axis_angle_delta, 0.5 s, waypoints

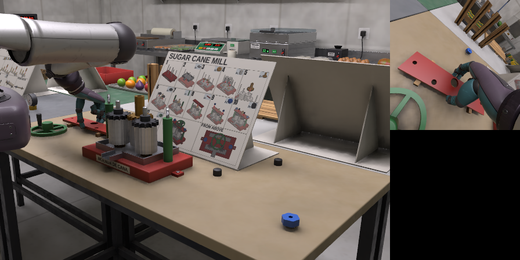R 450 482 25, 0 0 -100, 97 25 0, 53, tips 14 12 124, 24 80 125, 6 81 125, -9 41 61, -21 39 55. Base. Camera 2 -839 391, 53 80 -28, 83 -55 1

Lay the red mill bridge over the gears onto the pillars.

position: 0.0 -4.6 8.7; rotation: 0.42 -0.91 -0.07 0.1; gripper: 3.8; thumb: 0.3 3.3 -0.7; index: -0.1 -1.8 -0.3; middle: 0.0 -1.6 -0.4; ring: -0.1 0.1 -0.4; little: 0.0 0.1 -0.3
base: 0.0 0.0 0.0
